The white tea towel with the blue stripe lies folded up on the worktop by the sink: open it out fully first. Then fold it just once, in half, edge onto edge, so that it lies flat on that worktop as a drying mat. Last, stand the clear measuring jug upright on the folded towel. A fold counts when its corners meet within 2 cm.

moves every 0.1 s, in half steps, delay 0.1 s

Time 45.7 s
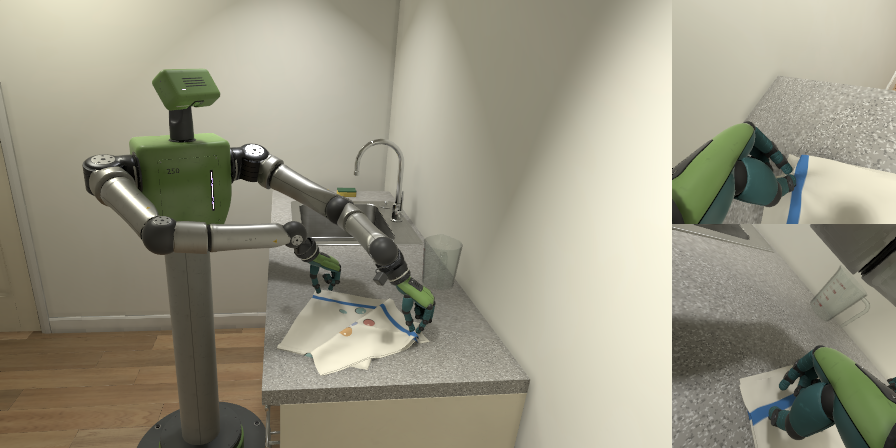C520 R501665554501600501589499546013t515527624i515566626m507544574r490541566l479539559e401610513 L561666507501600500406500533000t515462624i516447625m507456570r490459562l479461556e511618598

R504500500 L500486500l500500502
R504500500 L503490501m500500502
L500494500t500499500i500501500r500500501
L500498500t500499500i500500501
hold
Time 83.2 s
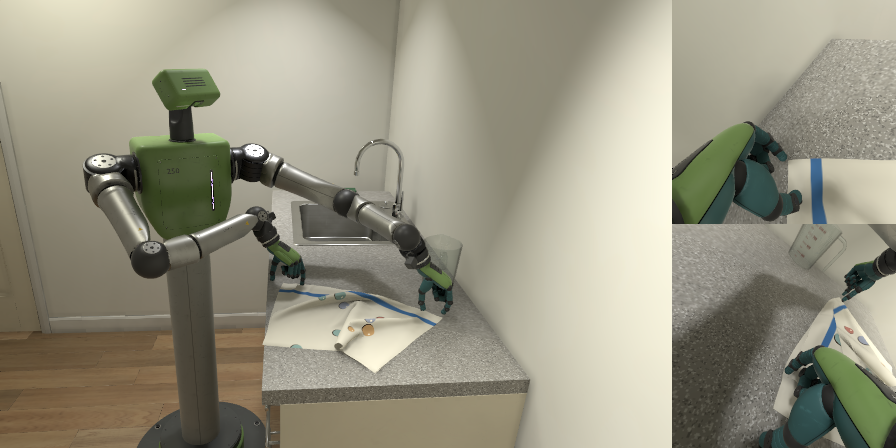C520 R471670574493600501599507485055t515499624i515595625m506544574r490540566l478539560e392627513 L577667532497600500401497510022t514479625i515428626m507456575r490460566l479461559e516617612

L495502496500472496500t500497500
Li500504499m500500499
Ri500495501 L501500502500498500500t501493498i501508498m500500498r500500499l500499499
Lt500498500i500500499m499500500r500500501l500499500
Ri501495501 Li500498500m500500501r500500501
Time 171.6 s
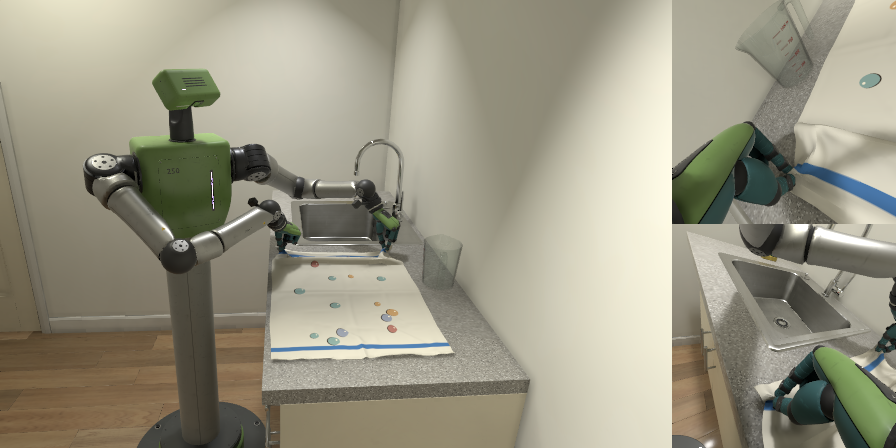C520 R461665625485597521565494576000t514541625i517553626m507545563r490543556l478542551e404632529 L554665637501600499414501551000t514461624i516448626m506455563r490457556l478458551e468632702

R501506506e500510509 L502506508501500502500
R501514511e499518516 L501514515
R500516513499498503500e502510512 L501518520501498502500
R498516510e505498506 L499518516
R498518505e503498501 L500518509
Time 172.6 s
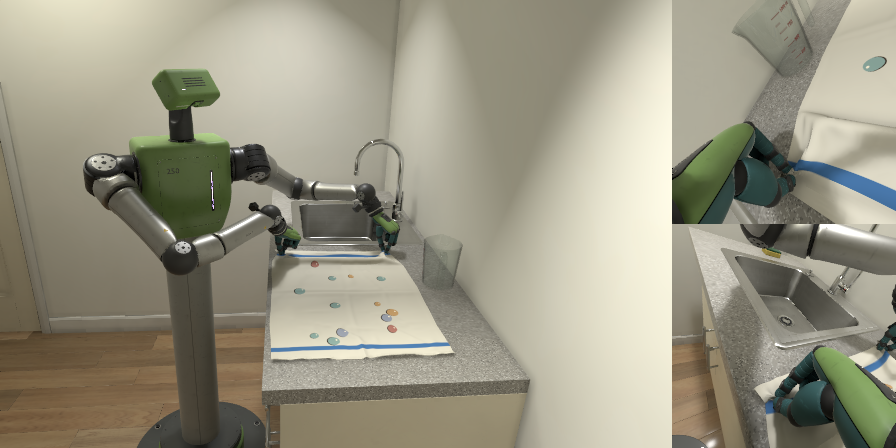C520 R461670628483597520565495576000t514539624i517555625m507543567r490542559l479540554e404634532 L555670641500600500414500550000t515464624i517447625m506456567r490459560l478459553e466633702

R494502501t501483501i499512500m500500503e495510503 L505506506t500515500i498479500m500500505r500500502
R494502501t501487500i500503499r500500502e491516505 L505506506t500511500i499486499r500500502
Rt500490500m499500502 L505506506t500508500i499491499m500500501r500500502l500500501
R496504502t500492500i500499500m499500502r500500502 L505506506m500500501r500500502
R495504503t499498500m500500503r500499502 L505506506t499496500i500501501r500500502
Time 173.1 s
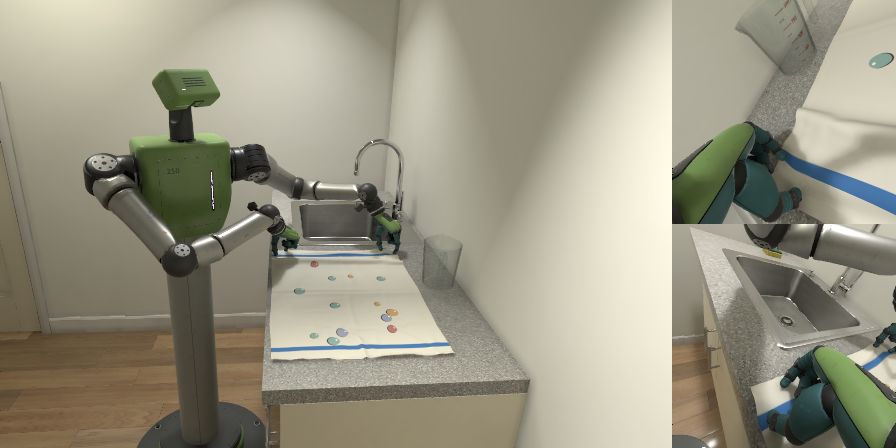C520 R460670629483597520565495576021t516521623i515570625m506543572r490541564l479539559e403636533 L556670643500600500414500550026t516480624i515423624m506457574r490459564l479461559e467633702

R494504501t500506500i500495499m500500501r500499501l500500499 L505506506t500489499i501508500m500500498r500501500l500499499
R494504501t501511499i501491498m500500497r500500497l500500497 L505506506t500484498i502513499m500500497r500500497l501500497
R495504503t502513499i501490498r500500497 L505506506i501511499m500500497l501499497
Rm500500497r500500497l501500497 Lt500491498m500500497r500500497
R498500501t500493502i499507502m500500502r500500502l500500502 L502502504t499495499i500504500m500500497r500500497l501499498
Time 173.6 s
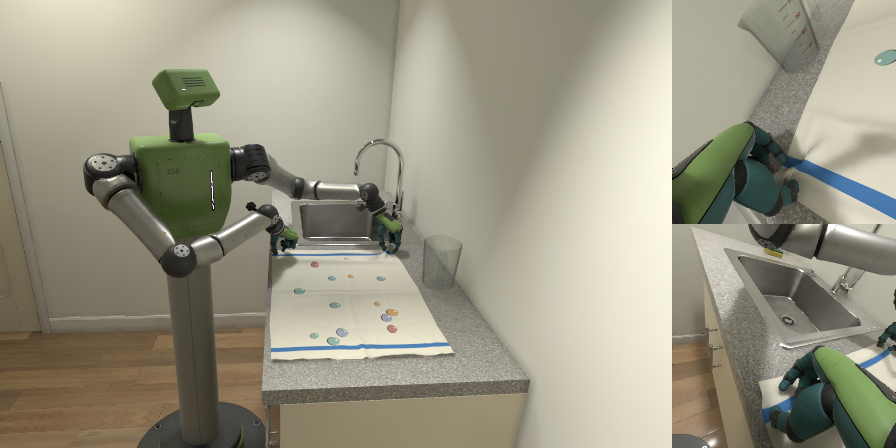C520 R458671629483597520565495576005t516532622i516561624m506543570r490540563l479540557e402636532 L558670644500600500414500550007t517467622i516434624m506457571r490459562l479460556e467633702

R500488500t499488503l500499502 L501492502t499499500i500500501m500500497l500500498
R500476500t499486502l500500502 L498480501t499502501m500500497r500500497l500500498
R500466500t500495501m500500502r500500502l500500501 L499466498i499498501r500499498l500499498e506506495
R500464500t500501500m500501502l500500501 L500464500t500513502i499494501m500500507r500500507l500501505e507516487
R500476500 L502476499t500512502e505514488
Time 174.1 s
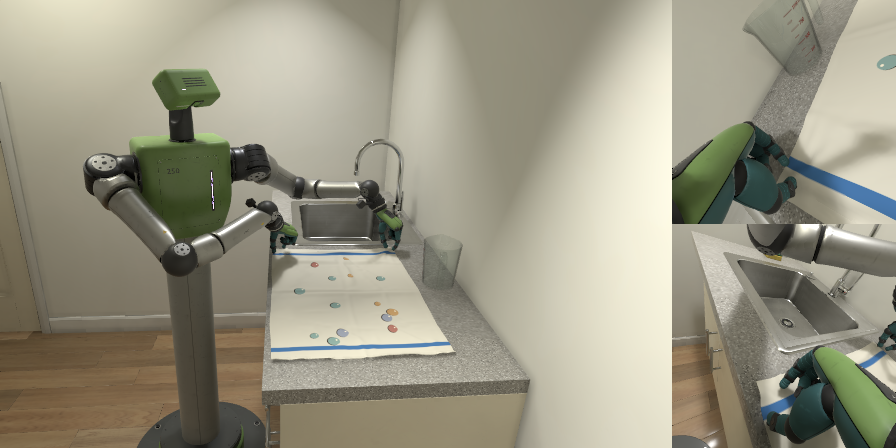C520 R458666629483597520565495576020t515521625i515569626m506543573r490540565l479539559e403635532 L558666644500600500414500550006t515466623i516434625m506457567r490459559l479460554e467633702

hold
R500500500 L500498500
hold
hold
Le499524485
Le499548467
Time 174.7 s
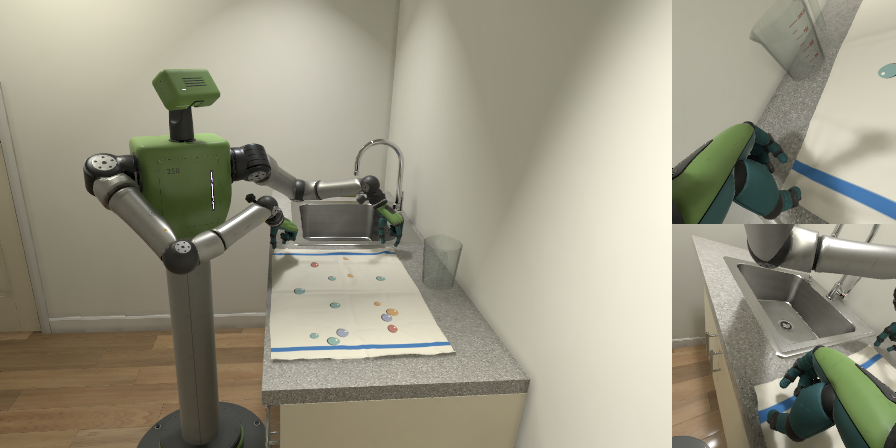C520 R458663629483597520565495576018t515524625i515570626m506544574r490540566l478539559e404633532 L558663644500600500414500550020t515478625i515429625m506457574r490460566l479461559e468636699

Le499556458
Le501554454
Le502552452
Le505548448
Le506544447
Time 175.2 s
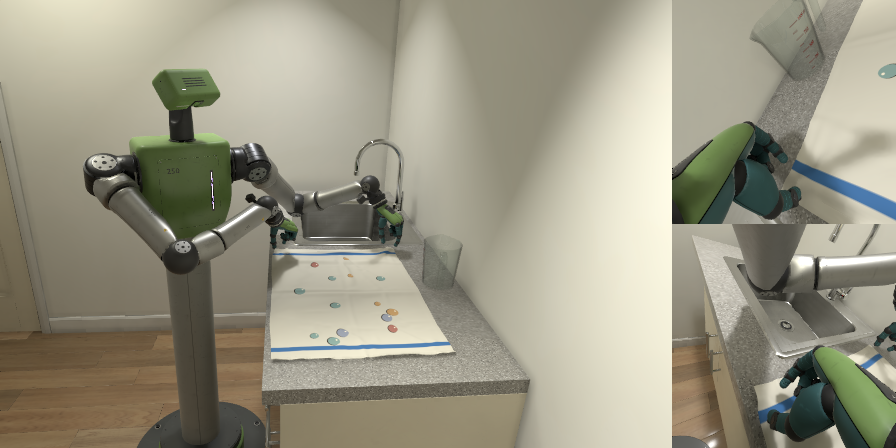C520 R458663629483597520565495576018t515524625i515570626m506544574r490540566l478539559e404633532 L558663644500600500414500550020t515478625i515429625m506457574r490460566l479461559e468651687

Le507542444
R500496496t500501500i500499500 L498494496t500497500i500503500e510536445
R504482478498498496500 L489462479502504499500t500495499i500504499r500500499e521512467
R503502501500500500500 L500504500501500502500t500498500i500502500r499500500
Lt500496499i500503499
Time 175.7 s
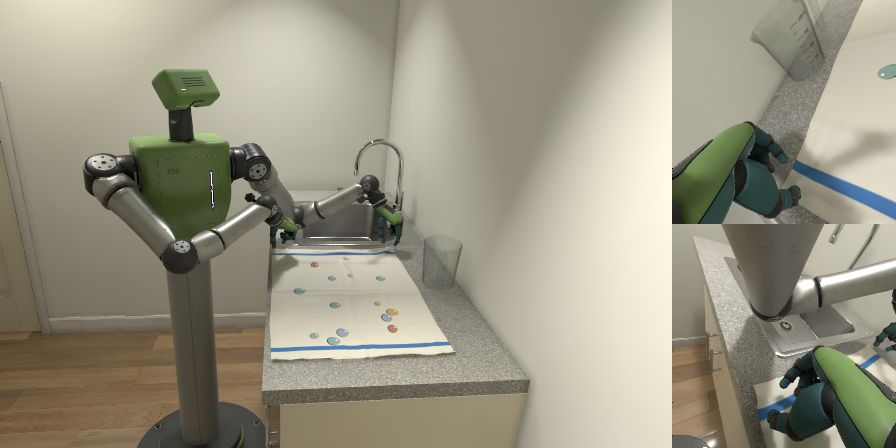C520 R458661627484597519564495577017t515524625i515569626m506544574r490540566l478539559e404632530 L558663644500600500414500550017t515475624i515431625m506457574r490460566l479461559e469657679

L501500502500500500500t500493499i500507499m500500497r500500498l500500498
L500500500t500490498i501510498r500500497l501500497
Lt500492498i501508498m500500497
R499500498 L498496501t499507501i499494501m500500502r500500502l500500502
R500492491499500498500 L495468496500502500500t500510502r500500502l500500502
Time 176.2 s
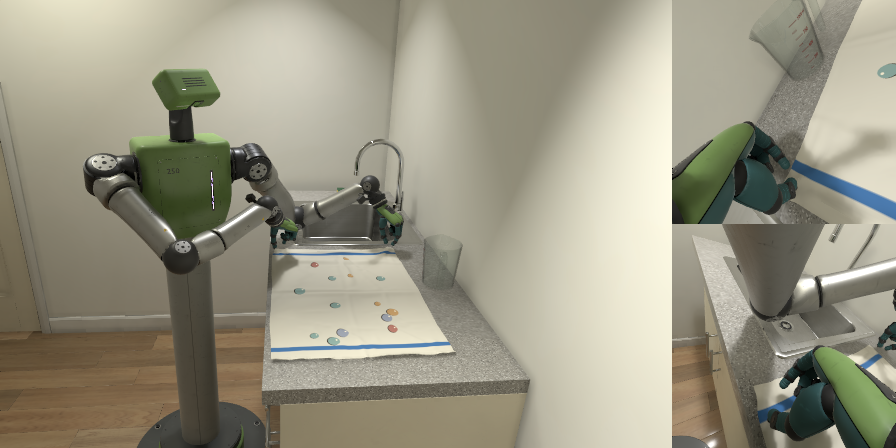C520 R458663629483597520565495576017t515524625i515569626m506544574r490540566l478539559e404633532 L558663644500600500414500550002t515465622i516440623m507457571r490460563l479461557e469656679

R502484483498500496500 L493434490r500500502
R503480480496498497500 L491416487500502500500l500500501
R503480480496498497500 L489414488500504500500t500501500
R503480480497498495500 L489414488
R502482478497500495500 L489416488500504500500
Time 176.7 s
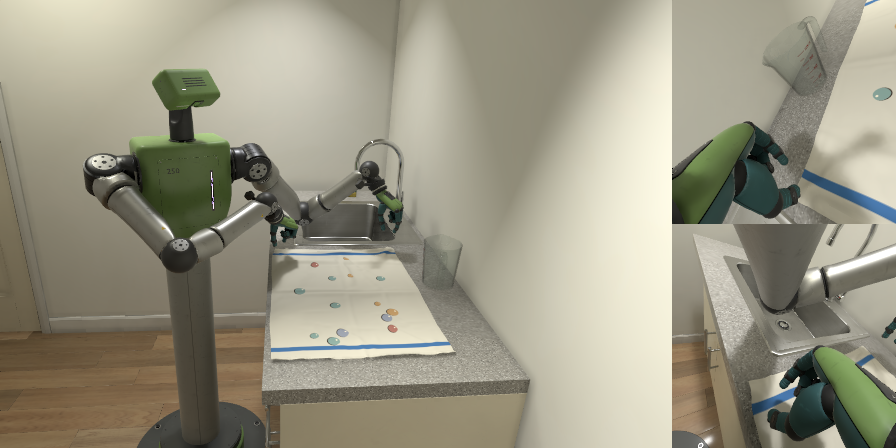C520 R459659624486597518564495577017t515524625i515569626m506544574r490540566l478539559e404630528 L555644642501600500415500553016t515475624i515432625m507457574r490460566l478461559e479649681

R503480480495500496500 L489414488e541448519
R503480480495498496500 L487414489e536432535
R503480480 L487416489501504502500e532422540
R502482478498500496500e501472479 L489416488e531422534
R502482478495498496500e504454473 L491414487498504501500e531424525
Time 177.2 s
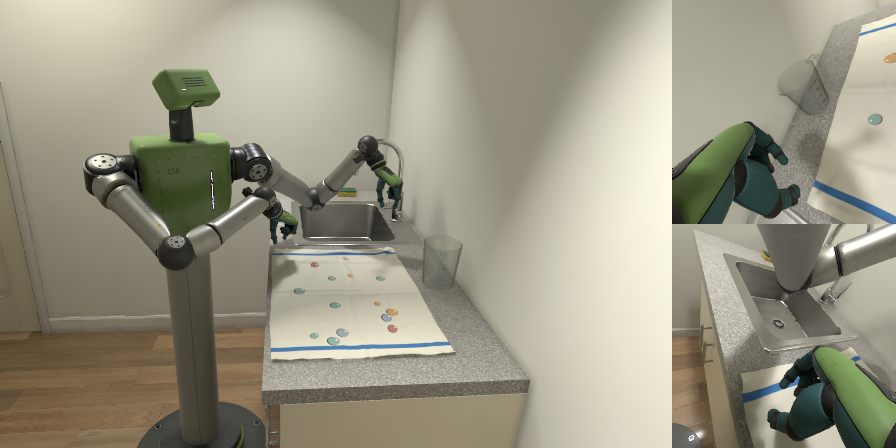C520 R460653619490598515563495578017t515524625i515569626m506544574r490540566l478539559e403625524 L552622638500600501417500555016t515475624i515432625m507457574r490460566l478461560e488632688

R503482480495498496500e502460478 L489418488e530432514
R503488487 L494448492500502500500e521458505
L498482496
hold
R500500500
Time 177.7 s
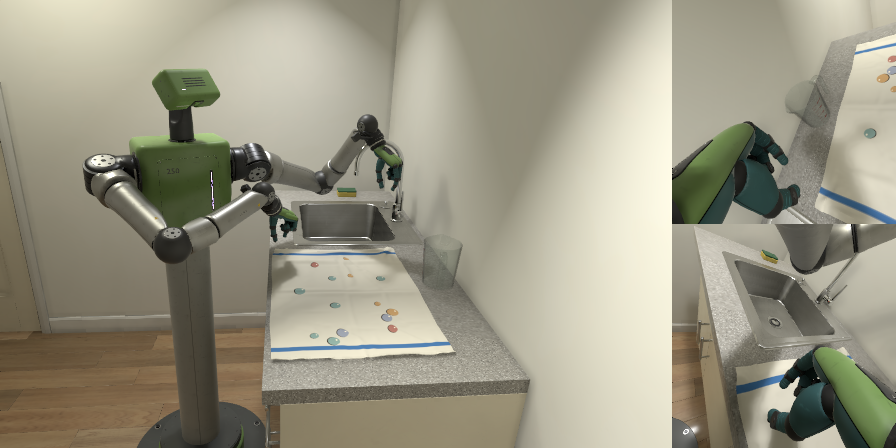C520 R461650615492599513562495578017t515524625i515569626m506544574r490540566l478539559e404620521 L551608636500600500418500557016t515475624i515432625m507457574r490460566l478461560e493622690

hold
hold
L503504496498500501500
L504508491498502501500
L506512486499502503500e504508491
L509516482497502504500e508512485
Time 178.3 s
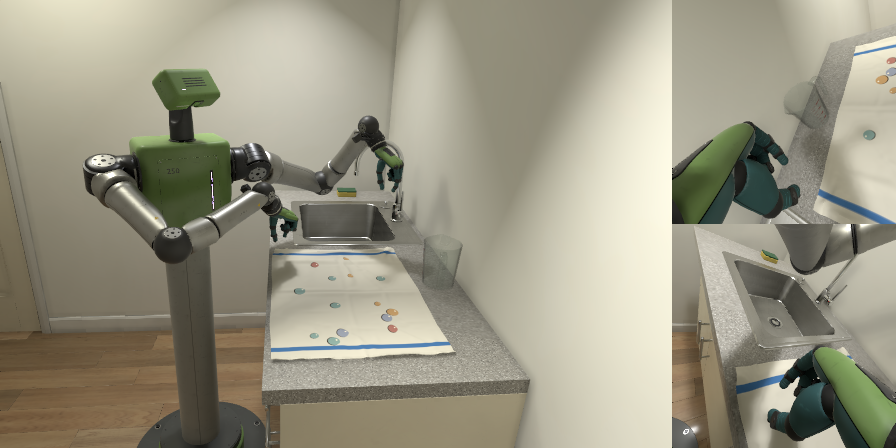C520 R461650615492599513562495578017t515524625i515569626m506544574r490540566l478539559e404620521 L551609634499600500418500557016t515475624i515432625m507457574r490460566l478461560e493623689

L510520477497504504500e508514485
L511526469497504504500e509516482
L512528462496504505500e511516478
L514530457496506505500e511518474
L514532452496508505500e514518470
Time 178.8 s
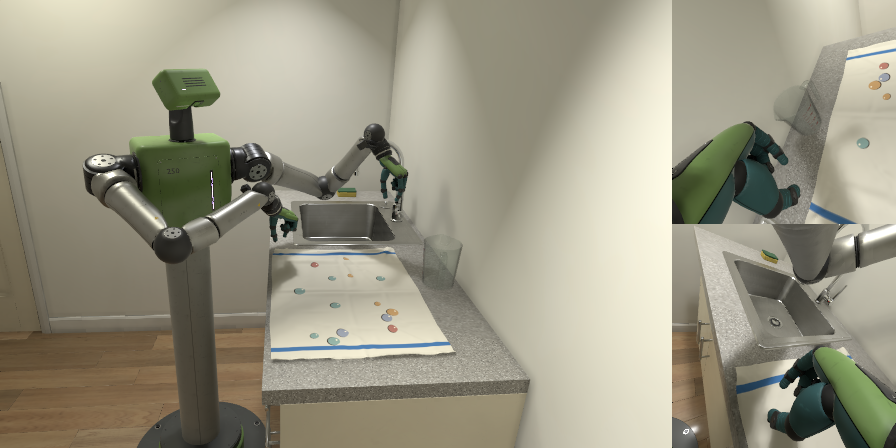C520 R461650615492599513562495578017t515524625i515569626m506544574r490540566l478539559e404620521 L554615627495600497420498560016t515475624i515432625m507457574r490460566l478461560e495626685

L514534443496508505500e517518467
L513534437496510505500e517518464
L512532431496510505500e520516460
L509532426497510504500e520514456
L507530418498512501500e521512453
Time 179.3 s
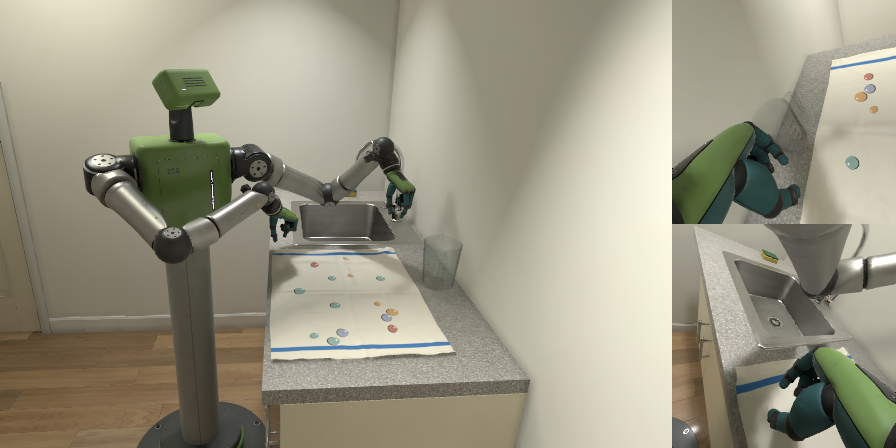C520 R461650615492599512562495578017t515524625i515569626m506544574r490540566l478539559e404620521 L557624610490599494426497567016t515475624i515432625m507457574r490460566l478461560e500630676

L505528414498514501500e522510451
L503524411498514501500e523506448
L501522407499514498500e523504445
L499518406500514496500e522500446
L496514405502514495500e523494445
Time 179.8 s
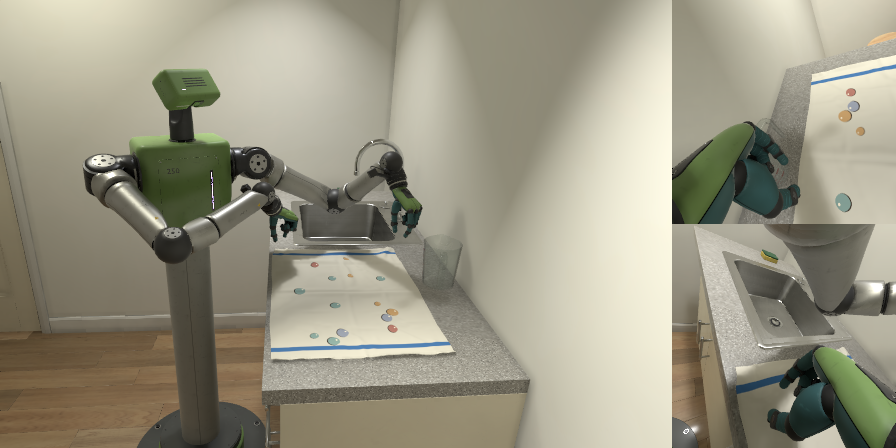C520 R461650615492599512562495578017t515524625i515569626m506544574r490540566l478539559e404620521 L558632583489599495436497577016t515475624i515432625m507457574r490460566l478461560e508632659

L494510406501514493500
L492504407503516492500
L490502411504516491500e523480448
L492498414505514488500e521474453
L492496423504512487500e518472457
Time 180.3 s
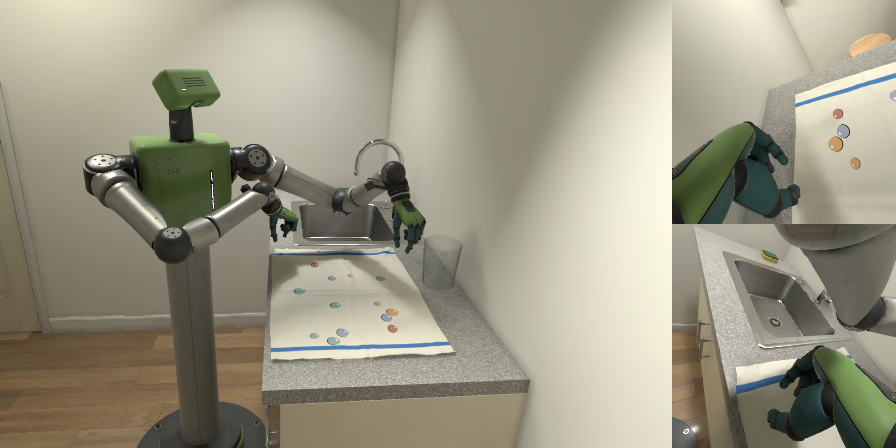C520 R461650615492599512562495578017t515524625i515569626m506544574r490540566l478539559e404620521 L556633559497600501448498585016t515475624i515432625m507457574r490460566l478461560e514627644

L492492428504512487500e516472458
L495492433506512486500e516468460
L498490440505510484500e516466465
L499486446505508484500e513466469
L498484454505508484500e512466471
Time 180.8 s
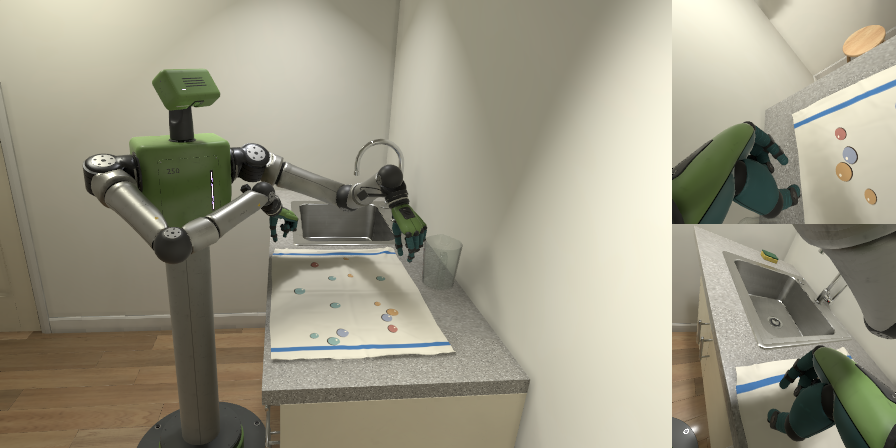C520 R461650615492599512562495578017t515524625i515569626m506544574r490540566l478539559e404620521 L555630541511599506457499590016t515475624i515432625m507457574r490460566l478461560e519618633

L502486461507506483500e510466475
L505486466507506483500e509466478
L505484470505506484500e508468480
L508484476504504487500e505470484
L508486480505502488500e504472487
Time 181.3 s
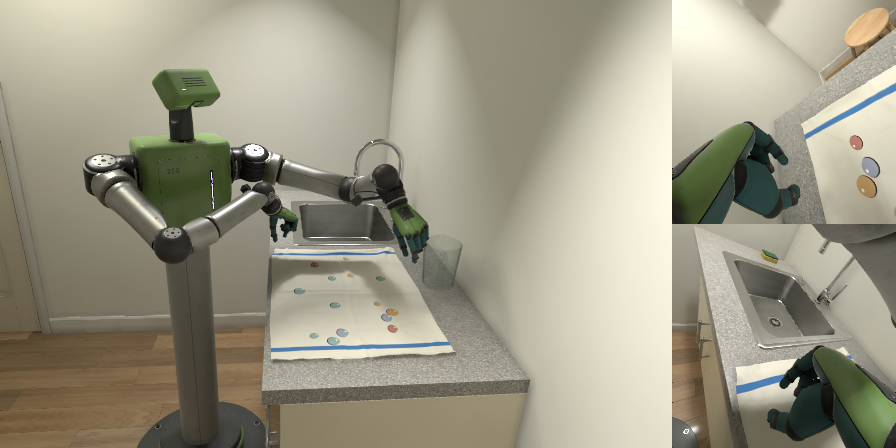C520 R461650615492599513562495578017t515524625i515569626m506544574r490540566l478539559e404620521 L557626532526596511462500592016t515475624i515432625m507457574r490460566l478461560e521609627

L507488483503502489500e503476489
L507488487502502490500e503480492
L507490492503502492500e502484495
L503494494502502495500e502488495
L502496495501500497500e501492497
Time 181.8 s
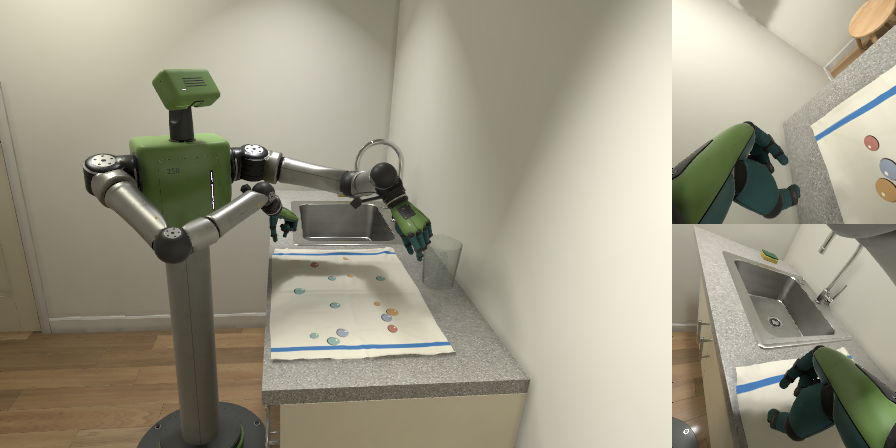C520 R461650615492599513562495578017t515524625i515569626m506544574r490540566l478539559e404620521 L559623529534593514463500593016t515475624i515432625m507457574r490460566l478461560e522604625

L502498499501500497500
hold
hold
hold
R506496450495494494500e482466462 L503510489501502497500
R510492398490486485500e461450433 L508520480500506496500
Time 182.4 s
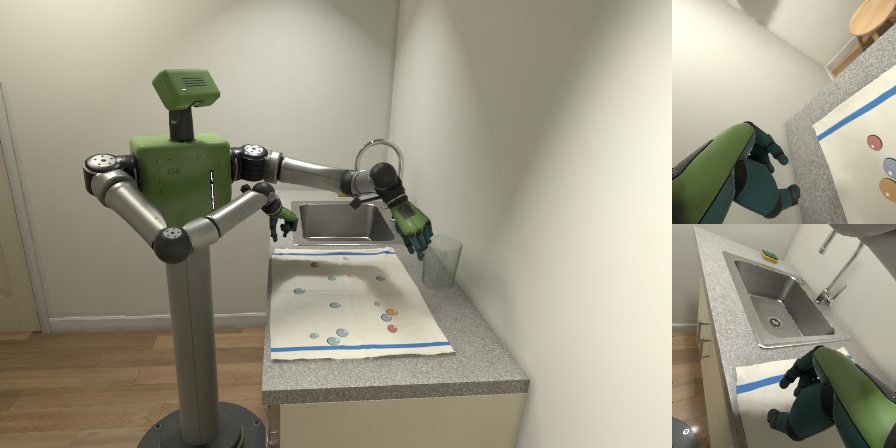C520 R461650615492599512562495579017t515524625i515569626m506544574r490540566l478539559e402618518 L560623529535593514463500593016t515475624i515432625m507457574r490460566l478461560e522603624

R513490372486484482500e446450426 L508524476502506495500
R514490375486484482500e445450434 L509522478502506495500
R515490377486484482500e445462445 L509524478502506495500
R513492376487484484500e443482455 L509526478502508495500
R513492376487484484500 L509524478501508493500
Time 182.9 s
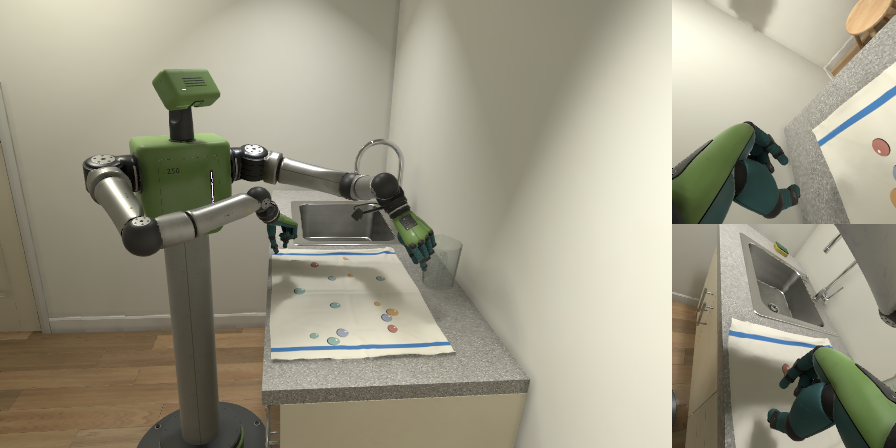C520 R465648584507600501550496587017t515524625i515569626m506544574r490540566l478539559e391608504 L562629523540591513468500595016t515475624i515432625m507457574r490460566l478461560e521605621

R513494381486484482500 L510524477501506493500
R513498381486484482500 L511528474502506495500
R512500379486484482500 L511530474502506495500
R513504381491482482500e457508482 L510530472501506493500
R512508379493482481500e459514485 L512532471501508493500
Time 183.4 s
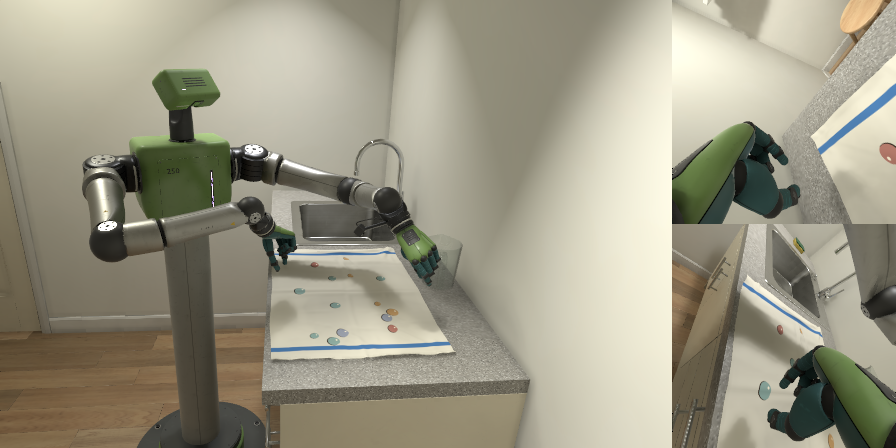C520 R469646548525596492534499594017t515524625i515569626m506544574r490540566l478539559e374609495 L565636516546588512475501597016t515475624i515432625m507457574r490460566l478461560e519609614

R511514382494482480500e466520491 L513534469502508495500
R509516383494482480500 L515534468502506495500
R510518384494482480500 L514536466501506493500
R509518383494482480500 L516538465501508493500
R510520384494480480500 L517538467501508493500
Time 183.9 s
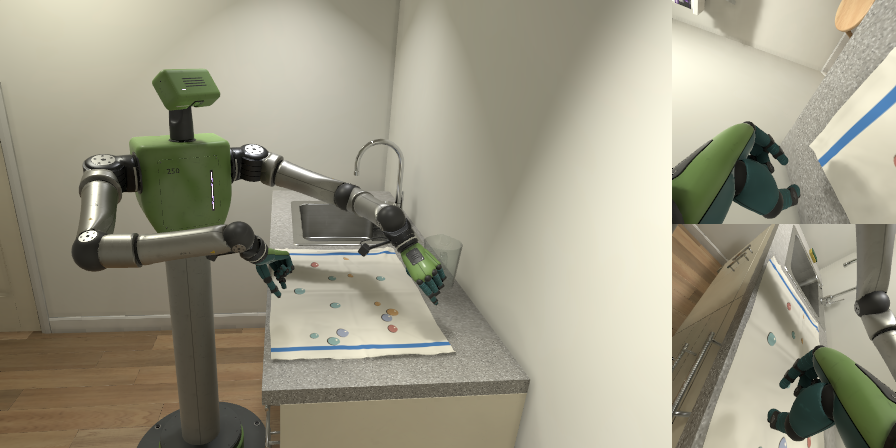C520 R472650516543590494518498598017t515524625i515569626m506544574r490540566l478539559e368615494 L569646507552585510481500598016t515475624i515432625m507457574r490460566l478461560e516612606

R512520388494482480500e517504507 L515536468501506493500
R511524400496484484500e525498510 L514538466502506495500
R509526412495488487500 L514538466502506495500
R508534433 L513540469
R505538448499498498500 L511540469
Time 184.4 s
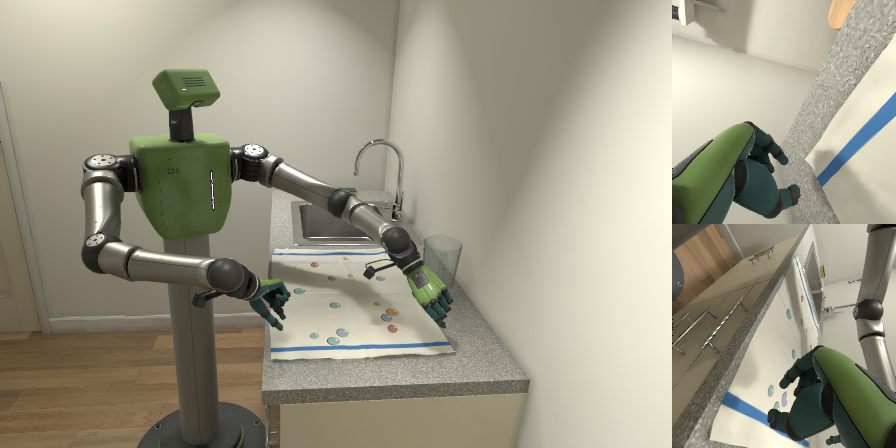C520 R475656489557582499503500600017t515524625i515569626m506544574r490540566l478539559e375616497 L573656497556582508487500599016t515475624i515432625m507457574r490460566l478461560e511614594

R504542455 L510542468
R507540461 L508538471
R504524478 L505524484
R503508492
R499500498
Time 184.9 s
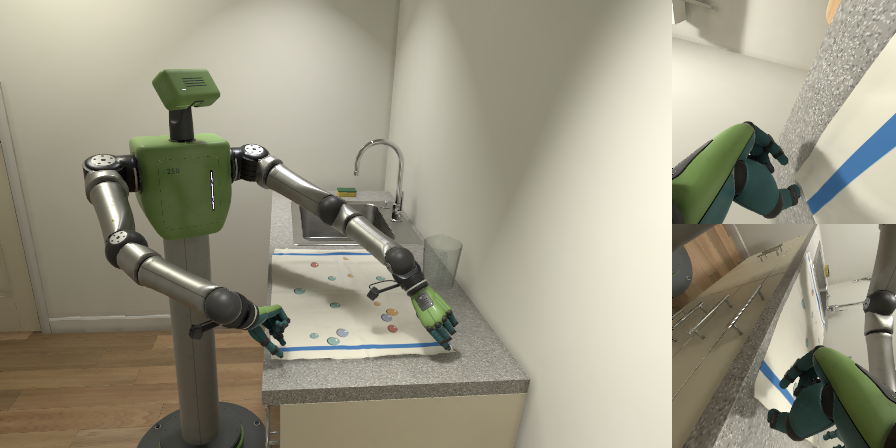C520 R476665480557582499502499600017t515524625i515569626m506544574r490540566l478539559e384615501 L575665491557582508487500599016t515475624i515432625m507457574r490460566l478461560e505614584

hold
hold
R500506500504508498500 L501506502503500501500
R498512501508514494500 L502512504506500499500
R497514499512516492500 L499514503508500498500
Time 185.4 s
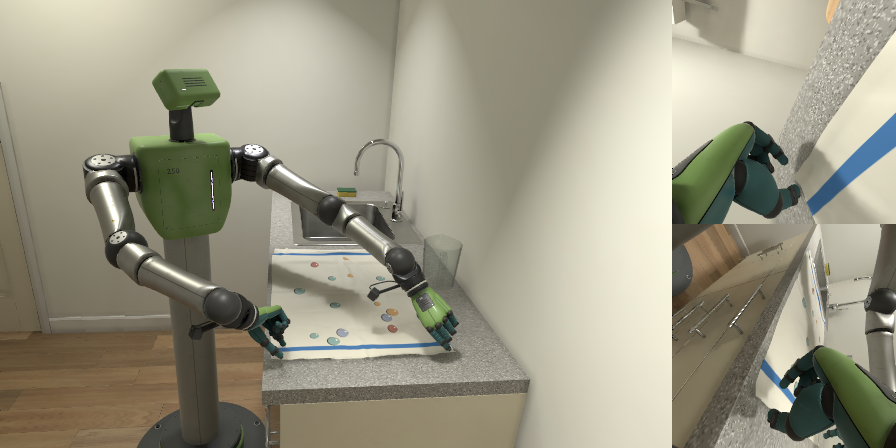C520 R476666480558581498506498600017t515524625i515569626m506544574r490540566l478539559e380618500 L576666492557582509487499599016t515475624i515432625m507457574r490460566l478461560e504614583

R497512499510516493500 L499512503508500498500
R498514501508512494500 L501514502
R498514501 L501514502
R501514502502502499500 L500516500
R503512501 L500514500
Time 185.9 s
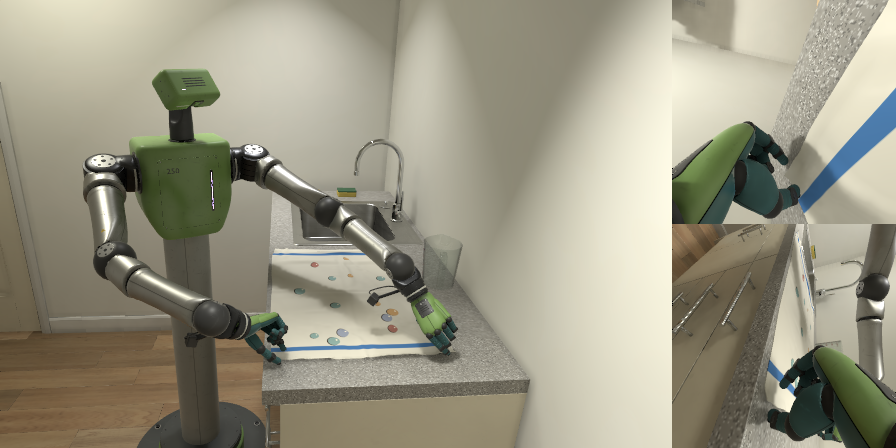C520 R476669480562579497516491598017t515524625i515569626m506544574r490540566l478539559e376623500 L576669492557581512487495599016t515475624i515432625m507457574r490460566l478461560e502615580

R500508500
Rt501500500
R500506500
Rt502499500
Rt503499500
R501502502 Li501499501
R500500504 L501500502
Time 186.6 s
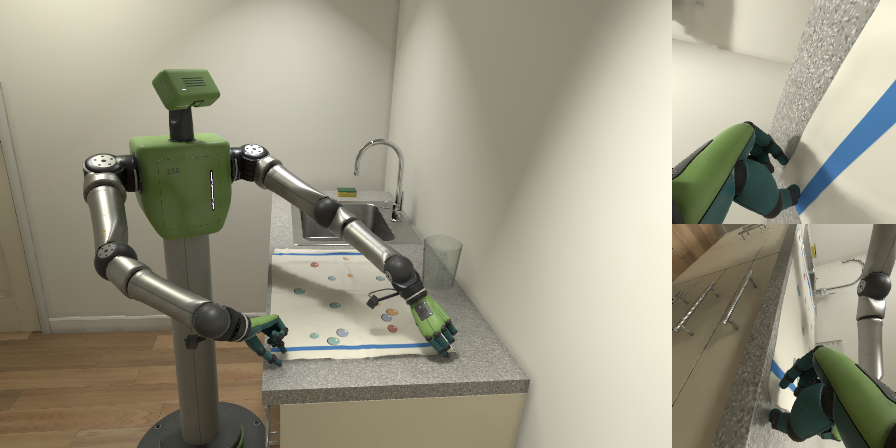C520 R476670480562579497516491598016t513525624i515569626m506544574r490540566l478539559e376623500 L576671492558581512487495599016t515475624i515432625m507457574r490460566l478461560e502615580

R499500507t504499500 L501500506
R499500507 L498502510i500499500
R498502505 L500502509
R499500503t503501500 L500500504
R499498503 L499498503
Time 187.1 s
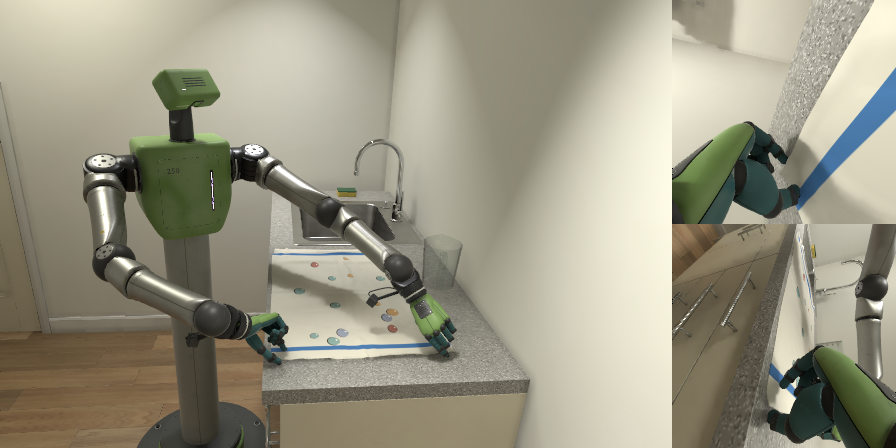C520 R476670481562579497516491598018t515523624i515569626m506544574r490540566l478539559e375624500 L576670494558581512487495599017t515475624i515430626m507457574r490460566l478461560e504616583

R500496504t503502500 L500496504
R498494505e490496494 L500492504
R499494507t500501500e490496494 L498492505i500501500
R498496510t498500500e491500496 L498496510
R498500514 L500500513
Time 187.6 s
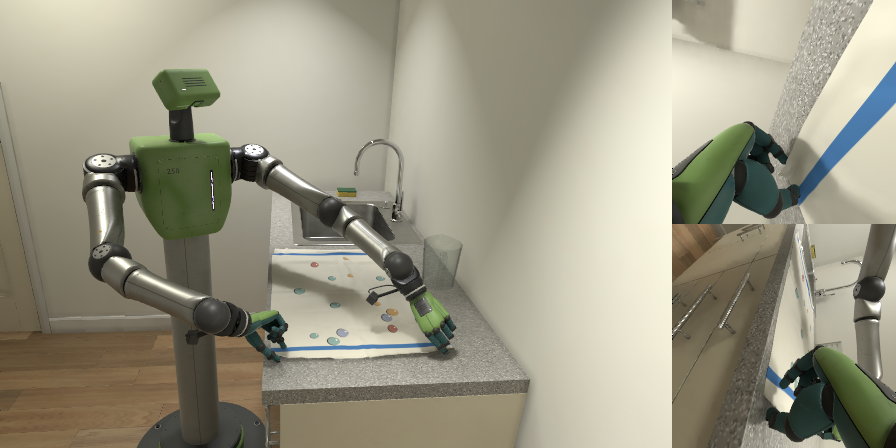C520 R475669483562579497516491598016t517525624i515569626m506544574r490540566l478539559e373623499 L575669495557581512487495599017t515475624i515431626m507457574r490460566l478461560e506617587

R499504516t498500500 L498504514
R498506514 L498506517
R498504510 L498506510
hold
L499500498
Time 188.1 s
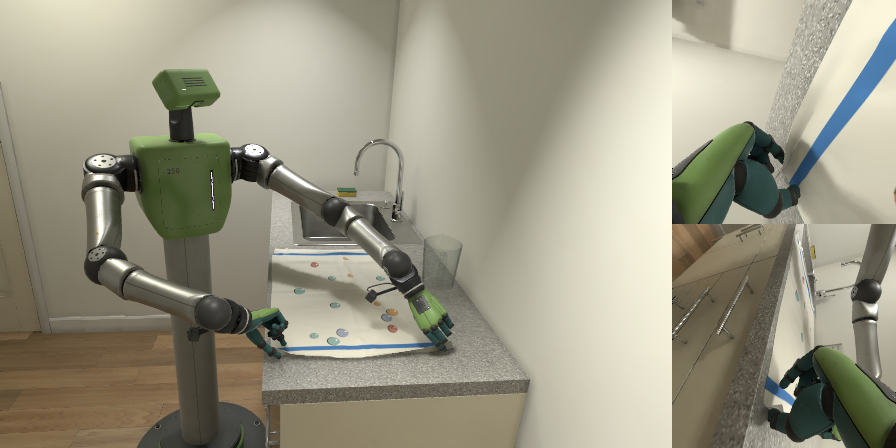C520 R475669486562579497516491598016t515525624i515569626m506544574r490540566l478539559e371625499 L575670499558581512487495599017t515475624i515431626m507457574r490460566l478461560e508618591

hold
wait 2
Ri500498500 Li500501500
R502502499t500504500i500494500 L501500497t500496500i500506500
R501502497i500494500
R500500496t500504500i500493499 L500500496t500496500i500506500
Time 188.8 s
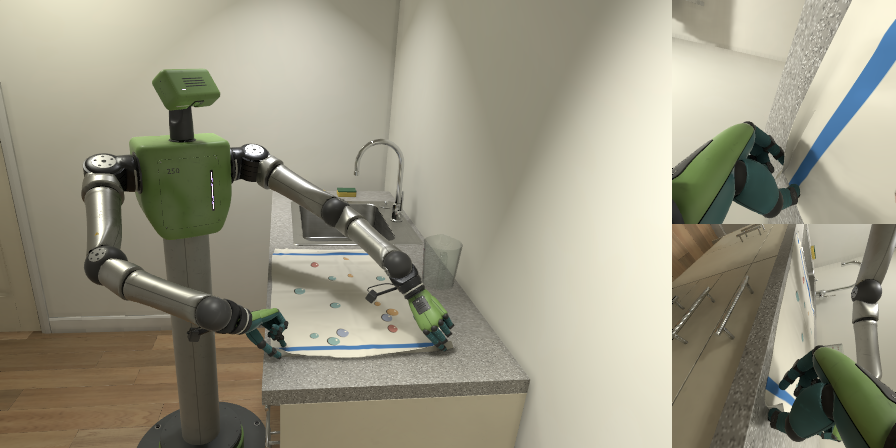C520 R475670486562579497516491598013t515527624i515565626m506544574r490540566l478539559e371625499 L575670498557581512487495599013t515474624i516434626m507457574r490460566l478461560e508618591

R500500496t500504500i500493500 L501500497t500496500i500506500
R501500497t500504500 L500500496t500496500i501506500
R501500497t500504500i501495500 Lt500496500i501507500
R501500497t500504500i501493500 L500500496t500496500i501507500
R500500496t500504500i501494500 Lt499496500i500507499
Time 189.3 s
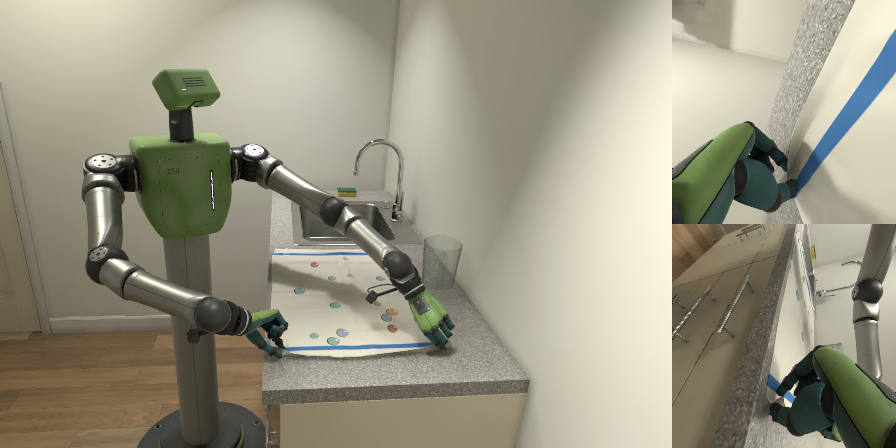C520 R475670485562579497516490598002t515533624i516556626m506544575r490540566l478539559e372625499 L575670497557581512487495599002t515467624i516444626m507457574r490460566l478461560e507618589

R500500496t500504500i501493499 L500500496t500496500i501507498
R501500497t500504500i501493498 Lt500496500i501506498
Rt500505500 Lt500495500
Rt500506500 Lt500495500
R499500498t500507499 Lt500494500
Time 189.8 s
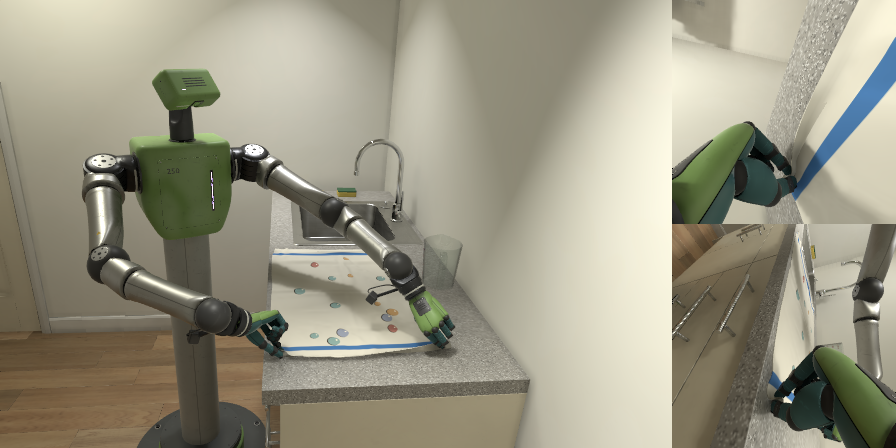C520 R475670484562579497516490598000t515536625i517551625m506544575r490540566l478539559e372625499 L575670496557581512487495599000t515463625i517449625m507457574r490460566l478461560e506617588

Rt501507498i501495498m500500499r500500499 Lt500493499
Rt501512496i502490496m500500497r500500497l501500498 Lt500491499i500502500
Rt501515495i502485495 Lt501493498i501504499
Rm500500497r500500497l501501497 Lt501489496i501509497m500500498r500500498l501500498
Rm500500497r500500497 Lt502485494i503514495m500500497r500500497
